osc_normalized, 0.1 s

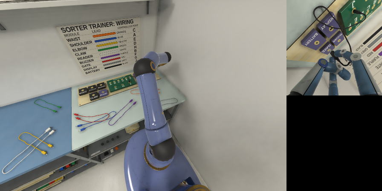R 656 -235 128, 62 24 -74, 68 31 67, 18, tips 0 28 100, 12 2 144, -11 1 144. Base. Camera 9 117 655, 57 -28 -77, -44 -90 0

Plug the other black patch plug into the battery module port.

[0.017, -0.063, -0.092, -0.003, -0.023, -0.062, 0.96, 0.000, 0.000, 0.000, 0.000, 0.000, 0.000, 0.000, 0.000, 0.000, 0.000, 0.000, 0.000]
